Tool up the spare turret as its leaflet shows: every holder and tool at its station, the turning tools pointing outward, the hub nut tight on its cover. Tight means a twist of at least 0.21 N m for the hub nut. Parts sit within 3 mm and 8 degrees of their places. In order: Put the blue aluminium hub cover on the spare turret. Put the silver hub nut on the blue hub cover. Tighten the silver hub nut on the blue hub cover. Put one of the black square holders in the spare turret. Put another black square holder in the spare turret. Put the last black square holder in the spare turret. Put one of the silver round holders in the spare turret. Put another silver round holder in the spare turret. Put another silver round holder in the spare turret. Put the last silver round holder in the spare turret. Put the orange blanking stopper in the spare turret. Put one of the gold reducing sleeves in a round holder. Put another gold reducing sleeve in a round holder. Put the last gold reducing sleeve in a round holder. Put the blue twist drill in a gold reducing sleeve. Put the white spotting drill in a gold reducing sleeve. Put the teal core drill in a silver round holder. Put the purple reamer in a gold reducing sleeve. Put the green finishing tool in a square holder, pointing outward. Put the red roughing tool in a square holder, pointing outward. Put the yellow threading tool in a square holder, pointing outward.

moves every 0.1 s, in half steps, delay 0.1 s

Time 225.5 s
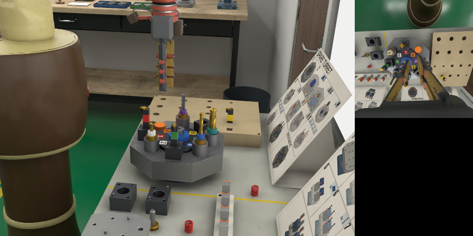C524 R500598524501600499513500599023e436451558

R610498587
R608506588502502499500
R606516589
R605536587
R603554584
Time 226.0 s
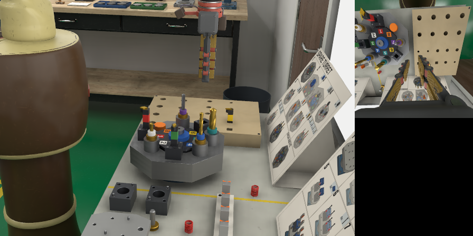C524 R529600547500600499514501599026e453458567

R587568571
R566574556
R540572536
R518564519
R503548508
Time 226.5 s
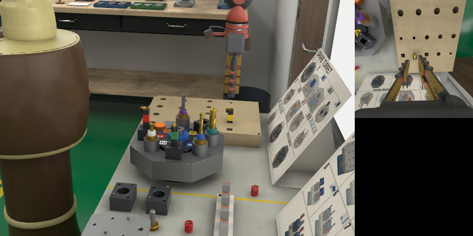C524 R548618561500600500514500599026e472475573

R497534502
hold
R497504502
hold
hold
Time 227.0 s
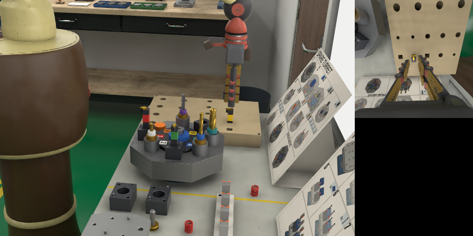C524 R549625562501600500514500599026e475480573

R498504501
R498514501
R498524501
R500532500
R498536501
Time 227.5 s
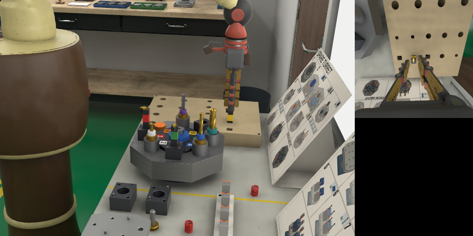C524 R549629562501600500514500599026e477482572

R496536501
R498526501
R496518501500500500481
R497506502
R497500502
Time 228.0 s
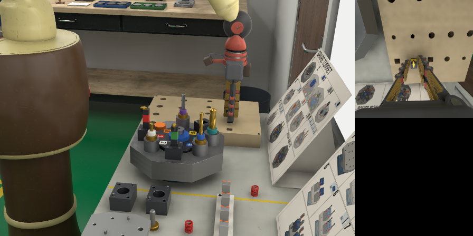C524 R549637562500600500514500599026e480488572

R498498501
hold
hold
hold
hold
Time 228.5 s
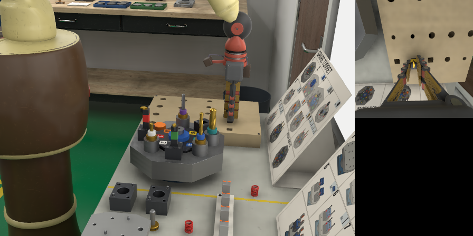C524 R549638562501600500514500599016e480489572

hold
R497480502
R496460501
R497432502
R497412500
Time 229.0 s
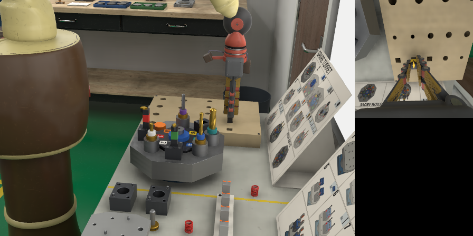C524 R549631562501600500514500599015e477484572

R496402498500504500500
R494402495500512500500
R487416485500530500500
R480434472500550503500
R474462460501572502500
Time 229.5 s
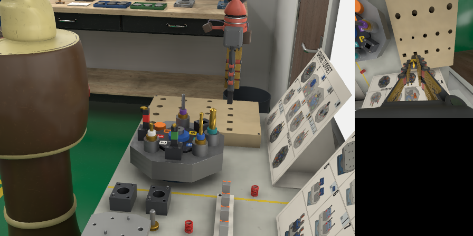C524 R547610559502600500529500596015e469471572

R467482450500588500500
R464494445500596500500
R461494444500600500500
R462494446500602500500
R462494446500600500500
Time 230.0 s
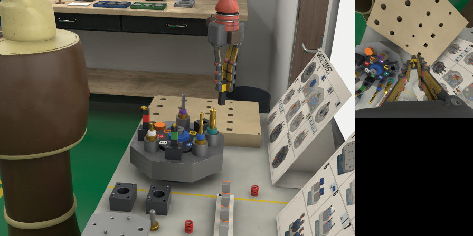C524 R538607545501600500591499541015e463467566

R462496446498600501500
R464496445498600501500
R464494445500600500500
R464494449500596500500
R469496456500580500500
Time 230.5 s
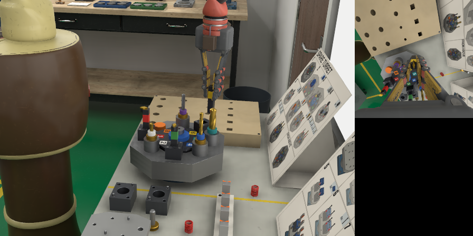C524 R529607530501600500587499451015e459465559

R477496467500562500500
R485498481500538500500
R491502491498518501500
R494506499498508501500
R497504502
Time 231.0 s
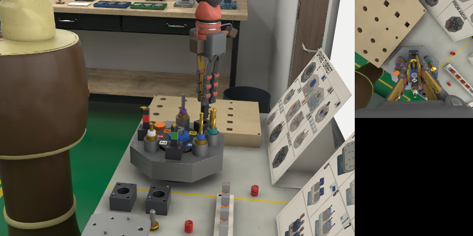C524 R525608523501600500561500421015e456465555

R497500502
hold
hold
hold
R498498501
R498504501500498500500
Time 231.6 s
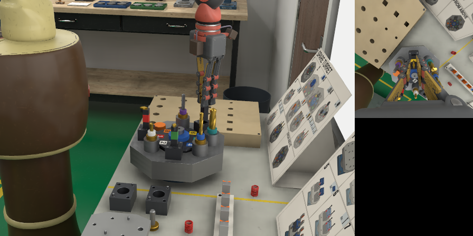C524 R525609523501600500560499420015e457465554

R498510501
R497512502
R497506502
R497500502
hold
